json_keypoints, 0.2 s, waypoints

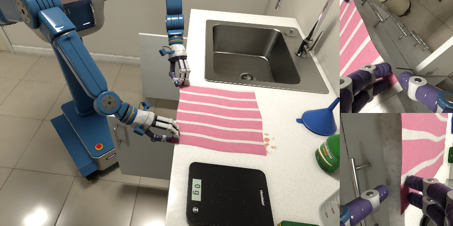R 778 24 906, 59 59 -55, 38 39 84, 21, tips 0 -18 146, 12 21 147, -12 21 146. L 592 210 917, 62 -37 -70, -77 -10 -63, 11, tips 0 12 146, 12 -14 147, -12 -18 147. Camera 1103 -272 1526, -50 43 -75, 62 78 4
{"right": {"points": [707.1, -47.2, 971.8, 770.3, 15.9, 889.1, 786.1, 31.9, 923.6], "thumb": [0.0, -17.7, 145.7], "index": [11.5, 20.6, 146.5], "middle": [-11.5, 20.8, 146.5]}, "left": {"points": [517.6, 253.9, 1000.8, 579.9, 208.5, 907.5, 603.5, 211.5, 926.9], "thumb": [0.0, 11.9, 146.0], "index": [11.5, -14.2, 146.7], "middle": [-11.5, -17.6, 146.8]}}

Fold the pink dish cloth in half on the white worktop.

{"right": {"points": [705.7, -48.8, 975.0, 770.7, 16.2, 896.2, 782.9, 28.5, 922.8], "thumb": [0.0, -11.6, 145.7], "index": [11.5, 15.6, 146.5], "middle": [-11.5, 15.8, 146.5]}, "left": {"points": [519.8, 254.2, 1003.1, 585.9, 209.2, 913.1, 601.9, 211.2, 926.2], "thumb": [0.0, 5.9, 146.0], "index": [11.5, -9.2, 146.7], "middle": [-11.5, -11.6, 146.8]}}
